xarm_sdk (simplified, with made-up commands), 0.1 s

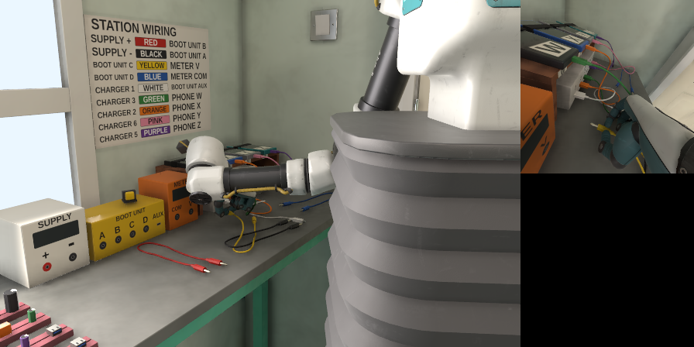R 352 -475 23, 16 -28 -95, -67 -74 11, 1, tips 18 34 107, 20 54 110, 7 45 64, -10 42 57, -22 42 51. Base. Camera 199 522 361, 8 -97 -23, -100 -8 0
arm.set_servo_cartesian([352.0, -474.9, 23.3, 173.5, -17.9, -40.3])
arm.set_gripper_position(6)
arm.move_thumb(17.6, 33.7, 107.1)
arm.move_index(19.7, 53.7, 109.6)
arm.move_middle(6.6, 45.0, 63.7)
arm.move_ring(-10.4, 41.8, 56.8)
arm.move_little(-21.6, 41.8, 51.4)
base.move(0.0, 0.0, 0.0)

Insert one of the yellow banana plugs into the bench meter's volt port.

arm.set_servo_cartesian([364.7, -461.0, 27.4, 173.5, -17.9, -27.0])
arm.set_gripper_position(0)
arm.move_thumb(17.9, 39.3, 104.2)
arm.move_index(20.4, 46.6, 105.2)
arm.move_middle(6.6, 44.9, 63.9)
arm.move_ring(-10.3, 42.6, 55.7)
arm.move_little(-21.2, 41.7, 51.6)
